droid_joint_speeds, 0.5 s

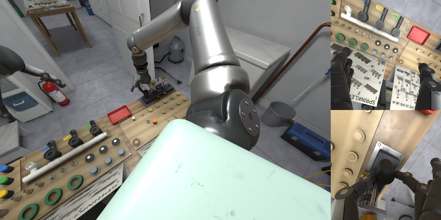R joints -50 127 22 94 -54 20 111, 513 -480 83, 0 0 -100, 98 21 0, 30, tips 0 -26 144, 23 88 140, 0 22 146, -23 90 139. L joints 133 -14 -121 57 -83 57 -118, 557 -68 363, 0 0 -100, 0 -100 0, 126, tips 0 76 145, 23 -74 147, 0 -74 147, -23 -74 147. Torso joints 730. Camera 96 -67 622, 33 -52 -79, -84 -54 0

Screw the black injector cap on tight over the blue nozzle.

[-0.07, -0.09, 0.17, -0.02, -0.13, -0.06, 0.96, 0.88, 0.000, 0.000, 0.000, 0.000, -0.012, 0.006, 0.000, 0.000, 0.000, 0.000, -0.015, 0.008, 0.00, 0.00, 0.00, 0.00, 0.00, 0.00, 0.00, 0.00, 0.000, 0.000, 0.000, 0.000, 0.000, 0.000, 0.000, 0.000, 0.000, 0.000, 0.000, 0.000, 0.000]
